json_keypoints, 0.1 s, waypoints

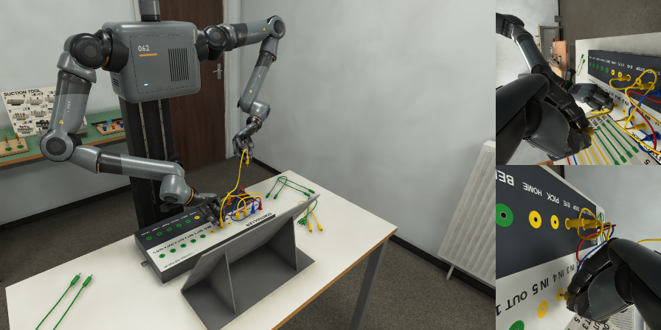R 383 24 86, 56 30 -77, -49 87 -3, 2, tips 17 37 123, 24 53 124, 6 58 125, -14 42 57. L 305 212 251, 69 -26 -68, 35 94 0, 5, tips 17 -34 124, 24 -55 124, 6 -56 125, -13 -42 58. Base. Camera 1104 -448 763, -68 57 -46, 63 77 2
{"right": {"points": [315.5, -11.5, 178.4, 388.5, 14.4, 86.1, 377.6, 33.6, 85.5], "thumb": [16.7, 36.8, 123.5], "index": [24.0, 52.9, 123.6], "middle": [5.6, 57.6, 125.2], "ring": [-13.5, 42.4, 57.4]}, "left": {"points": [222.3, 243.4, 332.4, 309.6, 224.2, 251.3, 300.8, 200.7, 251.3], "thumb": [17.0, -33.8, 123.7], "index": [24.2, -54.8, 124.4], "middle": [5.6, -55.9, 125.1], "ring": [-13.5, -42.4, 57.8]}, "base": [0.0, 0.0, 0.000]}

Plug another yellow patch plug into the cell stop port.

{"right": {"points": [315.8, -11.3, 177.9, 388.2, 15.5, 85.5, 378.4, 32.9, 85.0], "thumb": [19.9, 62.7, 112.7], "index": [23.2, 42.9, 119.5], "middle": [5.6, 43.7, 118.3], "ring": [-13.6, 42.2, 56.9]}, "left": {"points": [222.5, 244.0, 332.8, 308.7, 222.0, 251.7, 301.7, 203.3, 251.7], "thumb": [17.3, -41.8, 121.6], "index": [24.2, -52.6, 123.6], "middle": [5.6, -51.0, 122.9], "ring": [-13.5, -42.4, 57.9]}, "base": [-0.1, 0.0, 0.000]}
